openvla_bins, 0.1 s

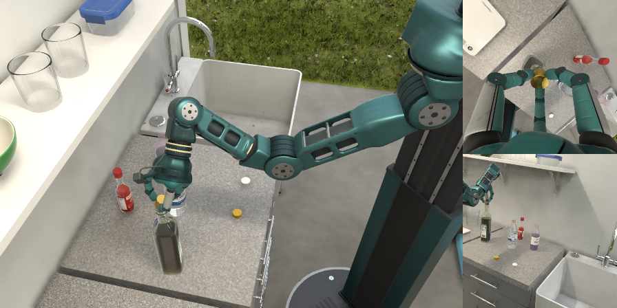R -171 115 1043, -33 69 64, -12 -71 70, 25, tips 0 -21 151, 17 10 151, -19 11 151. Camera 1120, -1 -71 -71

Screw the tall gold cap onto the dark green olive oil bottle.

127 128 128 129 132 124 18 128 128 128 128 128 128 128 128 128
